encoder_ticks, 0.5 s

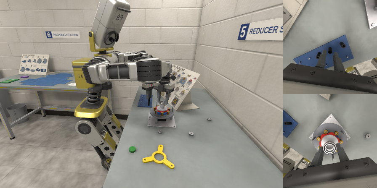R joints 101 34 -102 109 -83 82 19, 403 -107 133, 0 0 -100, 81 -58 0, 41. L joints 92 42 -108 125 -99 76 39, 334 134 56, 1 0 -100, -70 -71 -1, 23. Torso joints 381. Base. Camera 275 -854 485, 0 93 -38, 100 0 1
3198,2440,889,3291,1102,2979,2262,41,3098,2528,821,3473,926,2911,2493,23,381,0,0,2048

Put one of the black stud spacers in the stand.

3179,2440,877,3291,1080,2963,2264,31,3066,2521,804,3456,893,2892,2496,6,381,0,0,2048
